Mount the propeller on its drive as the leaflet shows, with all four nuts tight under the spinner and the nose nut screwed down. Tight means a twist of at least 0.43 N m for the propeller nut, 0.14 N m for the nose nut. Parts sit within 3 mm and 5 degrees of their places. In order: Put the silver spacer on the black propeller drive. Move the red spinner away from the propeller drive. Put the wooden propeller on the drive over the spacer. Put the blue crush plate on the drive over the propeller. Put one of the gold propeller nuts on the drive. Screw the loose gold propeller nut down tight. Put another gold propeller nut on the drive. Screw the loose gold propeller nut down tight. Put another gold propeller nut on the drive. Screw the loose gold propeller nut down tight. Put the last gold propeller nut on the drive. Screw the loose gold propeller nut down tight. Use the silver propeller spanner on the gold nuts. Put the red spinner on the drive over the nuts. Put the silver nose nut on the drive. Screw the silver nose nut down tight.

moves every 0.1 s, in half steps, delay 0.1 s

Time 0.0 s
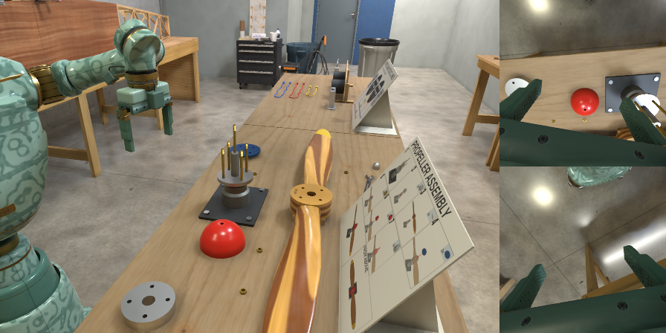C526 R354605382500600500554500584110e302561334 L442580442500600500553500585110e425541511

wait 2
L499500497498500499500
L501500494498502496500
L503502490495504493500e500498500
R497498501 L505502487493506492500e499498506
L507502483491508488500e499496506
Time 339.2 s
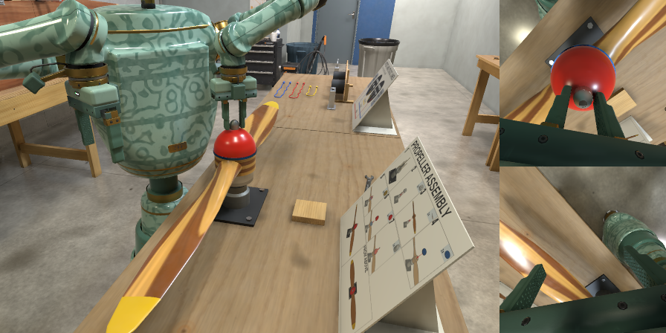C526 R430570405500600500428500569109e359530404 L490583475500600500590500544033e543501516

L500500500499378502500
L501498503500376500500
L501498503500376500500e502504501
L499498502500376500500
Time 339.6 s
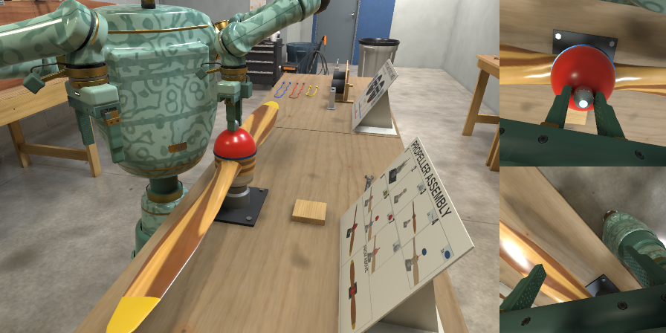C526 R430570405500600500428500569109e359530404 L490583475500600500525500597033e544503516

L499500502500374500500
L499500502500376500500
L499498502498384499500
L499498502498426499500
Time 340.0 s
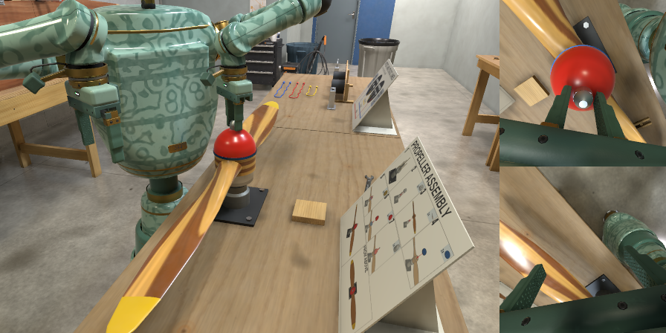C526 R430570405500600500428500569109e359530404 L490583476500600500433500574033e545505516

L500500500500470500500
L500500500
hold
hold
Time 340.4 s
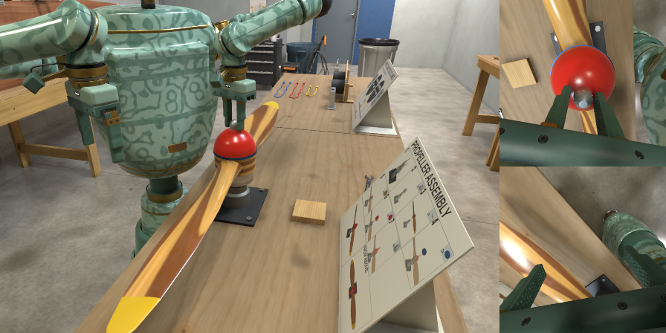C526 R430570405500600500428500569109e359530404 L490583476500600500423500564033e545505516

hold
L499500502500502500484
hold
hold
hold
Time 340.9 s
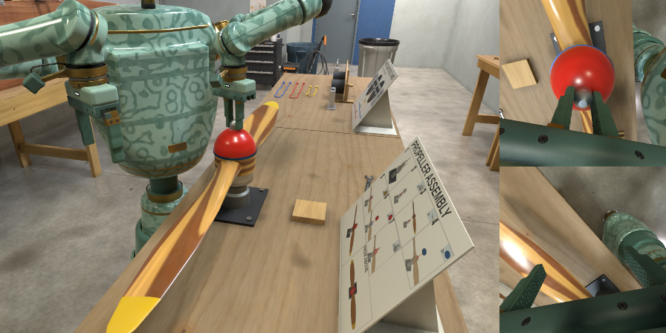C526 R430570405500600500428500569109e359530404 L490583476500600500424500565023e545505516

L500500500500522500500
L500498500500562500490
L500498500500592500500e493486501
L500498500500604500500
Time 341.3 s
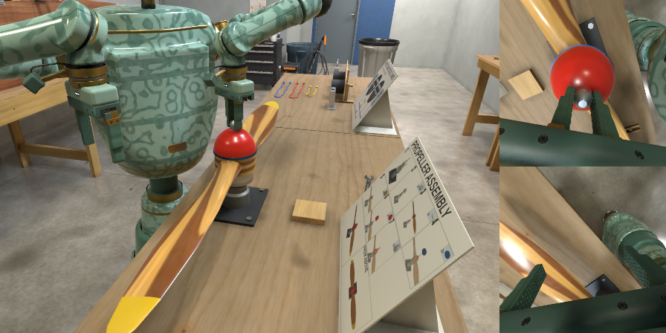C526 R430570405500600500428500569109e359530404 L490583476500600500445500584023e545505516

L500500500500606500500
L500500500500606500500
L500500500500608500500
L500500500500606500500
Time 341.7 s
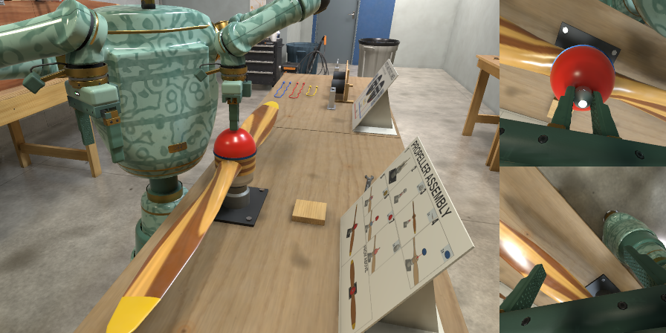C526 R430570405500600500428500569109e359530404 L490583475500600500516500599024e544503517

L497500501500586500490
L497500501500548500490
hold
hold
